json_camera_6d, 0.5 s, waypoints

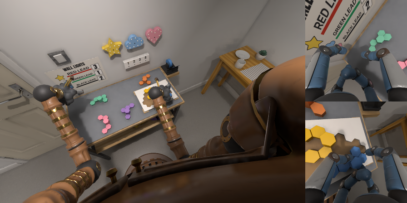R 101 -50 1006, 30 -1 95, 84 47 -26, 32, tips 0 -26 180, 52 0 179, 0 25 180, 26 0 113. L -534 -45 859, -16 -3 99, 96 -25 14, 50, tips 0 35 179, 52 0 179, 0 -35 179, 26 0 113. Base. Camera 916, 0 -50 -87
{"right": {"position": [0.101, -0.050, 1.006], "rotation": [0.445, -0.883, -0.147, 0.843, 0.469, -0.262], "gripper": 0.032, "thumb": [0.000, -0.026, 0.180], "index": [0.052, 0.000, 0.179], "middle": [0.000, 0.025, 0.180], "ring": [0.026, 0.000, 0.113]}, "left": {"position": [-0.534, -0.045, 0.859], "rotation": [-0.246, -0.967, -0.069, 0.957, -0.254, 0.144], "gripper": 0.050, "thumb": [0.000, 0.035, 0.179], "index": [0.052, 0.000, 0.179], "middle": [0.000, -0.035, 0.179], "ring": [0.026, 0.000, 0.113]}, "base": [0.000, 0.000, 0.000]}

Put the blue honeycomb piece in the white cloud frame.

{"right": {"position": [0.102, -0.045, 1.014], "rotation": [0.446, -0.883, -0.147, 0.843, 0.469, -0.262], "gripper": 0.017, "thumb": [0.000, -0.017, 0.176], "index": [0.053, 0.000, 0.179], "middle": [0.000, 0.014, 0.174], "ring": [0.026, 0.000, 0.114]}, "left": {"position": [-0.534, -0.045, 0.859], "rotation": [-0.246, -0.967, -0.069, 0.957, -0.253, 0.144], "gripper": 0.051, "thumb": [0.000, 0.035, 0.179], "index": [0.052, 0.000, 0.179], "middle": [0.000, -0.035, 0.179], "ring": [0.026, 0.000, 0.113]}, "base": [0.000, 0.000, 0.000]}
